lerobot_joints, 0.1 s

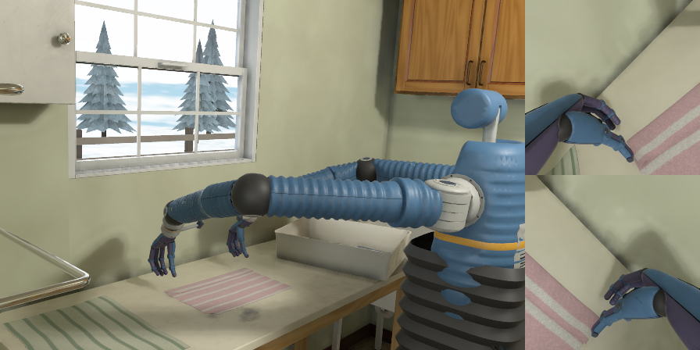R joints 90 2 -105 66 71 -66 72, 836 190 66, -20 0 -98, 98 0 -20, 44, tips 15 12 144, 23 71 142, 6 71 142, -11 72 137. L joints 97 55 -115 75 88 -47 24, 844 539 68, -20 0 -98, -98 0 20, 45, tips 15 -12 144, 23 -71 142, 6 -71 142, -11 -72 137. Torso joints 451. Camera -520 1585 703, 66 -73 -16, -73 -68 5
{"right_j1.pos": 89.6, "right_j2.pos": 1.8, "right_j3.pos": -105.4, "right_j4.pos": 65.6, "right_j5.pos": 70.9, "right_j6.pos": -65.6, "right_j7.pos": 72.0, "right_grip.pos": 38, "right_thumb_x.pos": 14.6, "right_thumb_y.pos": 11.7, "right_thumb_z.pos": 144.2, "right_index_x.pos": 23.3, "right_index_y.pos": 70.7, "right_index_z.pos": 141.9, "right_middle_x.pos": 6.1, "right_middle_y.pos": 70.7, "right_middle_z.pos": 142.1, "right_ring_x.pos": -10.6, "right_ring_y.pos": 71.8, "right_ring_z.pos": 137.3, "left_j1.pos": 96.5, "left_j2.pos": 55.0, "left_j3.pos": -115.4, "left_j4.pos": 75.1, "left_j5.pos": 88.5, "left_j6.pos": -47.4, "left_j7.pos": 23.5, "left_grip.pos": 38, "left_thumb_x.pos": 14.7, "left_thumb_y.pos": -11.6, "left_thumb_z.pos": 144.1, "left_index_x.pos": 23.0, "left_index_y.pos": -71.3, "left_index_z.pos": 142.0, "left_middle_x.pos": 6.1, "left_middle_y.pos": -71.2, "left_middle_z.pos": 142.2, "left_ring_x.pos": -10.6, "left_ring_y.pos": -71.8, "left_ring_z.pos": 137.4, "t1.pos": 450.8}

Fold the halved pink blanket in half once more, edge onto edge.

{"right_j1.pos": 91.2, "right_j2.pos": 2.7, "right_j3.pos": -106.8, "right_j4.pos": 69.3, "right_j5.pos": 64.6, "right_j6.pos": -64.0, "right_j7.pos": 77.7, "right_grip.pos": 38, "right_thumb_x.pos": 14.4, "right_thumb_y.pos": 12.1, "right_thumb_z.pos": 143.6, "right_index_x.pos": 23.3, "right_index_y.pos": 70.8, "right_index_z.pos": 141.9, "right_middle_x.pos": 6.1, "right_middle_y.pos": 71.0, "right_middle_z.pos": 141.5, "right_ring_x.pos": -10.6, "right_ring_y.pos": 71.9, "right_ring_z.pos": 137.3, "left_j1.pos": 97.3, "left_j2.pos": 57.1, "left_j3.pos": -115.2, "left_j4.pos": 78.5, "left_j5.pos": 82.4, "left_j6.pos": -42.4, "left_j7.pos": 28.1, "left_grip.pos": 39, "left_thumb_x.pos": 14.8, "left_thumb_y.pos": -11.3, "left_thumb_z.pos": 144.1, "left_index_x.pos": 23.3, "left_index_y.pos": -71.0, "left_index_z.pos": 142.5, "left_middle_x.pos": 6.1, "left_middle_y.pos": -71.2, "left_middle_z.pos": 142.2, "left_ring_x.pos": -10.8, "left_ring_y.pos": -72.1, "left_ring_z.pos": 137.3, "t1.pos": 450.8}
